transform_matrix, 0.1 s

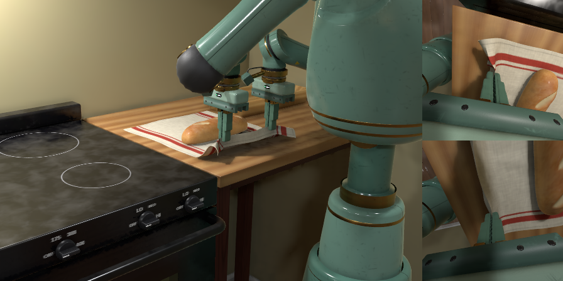R 305 -52 49, 1 0 -100, 99 -16 1, 2. L 335 114 51, 0 0 -100, 99 -17 0, 2. Base. Camera -438 1175 472, 58 -75 -31, -79 -62 2
right matrix: 0.164 0.986 0.009 0.305 0.986 -0.164 0.003 -0.052 0.004 0.008 -1.000 0.049; gripper: 0.002
left matrix: 0.167 0.986 0.002 0.335 0.986 -0.167 0.005 0.114 0.005 0.001 -1.000 0.051; gripper: 0.002
base: 0.000 0.000 0.000

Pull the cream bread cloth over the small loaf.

right matrix: 0.164 0.986 0.009 0.316 0.986 -0.164 0.000 -0.052 0.002 0.008 -1.000 0.069; gripper: 0.000
left matrix: 0.167 0.986 0.001 0.346 0.986 -0.167 0.005 0.111 0.005 0.000 -1.000 0.070; gripper: 0.000
